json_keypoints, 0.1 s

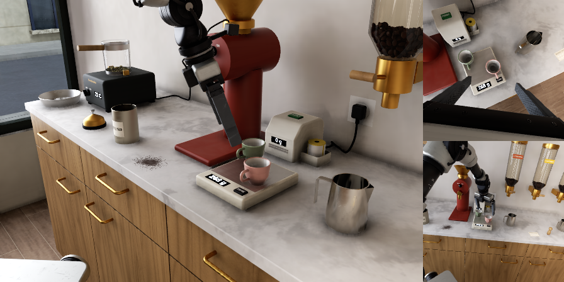R 620 213 177, 34 9 -94, 24 -97 -1, 128. Camera 648 -612 479, -7 92 -37, 100 7 -1
{"arm": {"points": [579.4, 202.3, 289.2, 602.1, 284.8, 177.2, 637.5, 141.4, 176.2]}}

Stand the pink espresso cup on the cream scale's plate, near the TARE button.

{"arm": {"points": [576.9, 201.3, 292.8, 598.6, 283.6, 180.5, 634.1, 140.2, 179.5]}}
